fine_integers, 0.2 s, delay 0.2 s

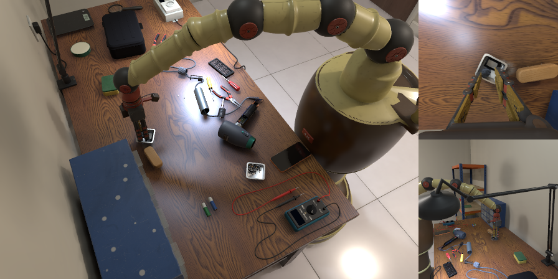R 763 -312 37, 1 0 -100, 0 100 0, 35. Camera 847 437 1020, -26 -50 -82, -90 44 1
76343,-31181,3674,45,31347,-16,3464

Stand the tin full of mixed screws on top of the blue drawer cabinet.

74580,-30578,7015,181,31305,-41,7469
